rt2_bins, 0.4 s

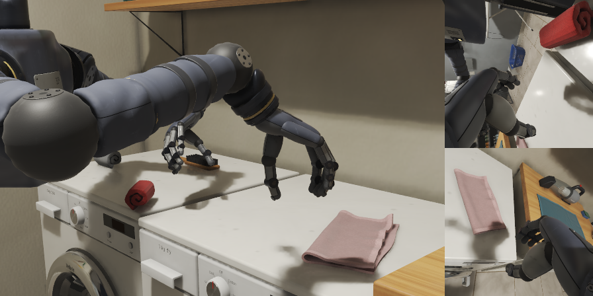R 558 -157 164, 3 -1 -100, 94 35 3, 49, tips 15 14 125, 21 79 125, 4 79 126, -12 79 122, -28 82 109. L 341 247 111, 46 -47 -76, 72 69 1, 84, tips 15 3 124, 21 -96 125, 4 -96 125, -12 -97 122, -27 -96 107. Camera 519 -1024 405, -8 98 -20, 100 8 -3

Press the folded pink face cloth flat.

0 104 110 132 130 130 124 124 128 128 128 128 128 128 128 128 128 128 128 128 128 128 128 71 150 124 135 133 73 32 128 128 128 128 128 128 128 128 128 128 128 128 128 128 128
